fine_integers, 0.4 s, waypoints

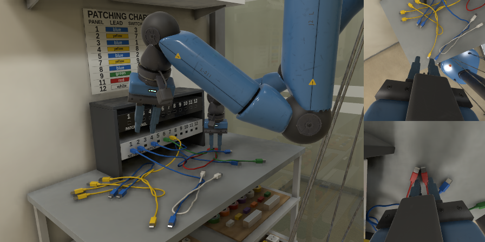R 579 -189 23, 6 -4 -100, -80 -60 -2, 22. L 383 340 265, 39 -8 -92, -56 -81 -17, 24. Base. Camera -139 761 437, 67 -70 -24, -73 -69 -4
57945,-18897,2345,27978,-14061,1104,2199,38294,34005,26513,-28711,9575,-6270,2372,0,0,0

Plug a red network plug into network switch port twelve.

57605,-18983,2167,27862,-13991,681,1812,38493,33942,26502,-28716,9577,-6236,2372,8,-4,1
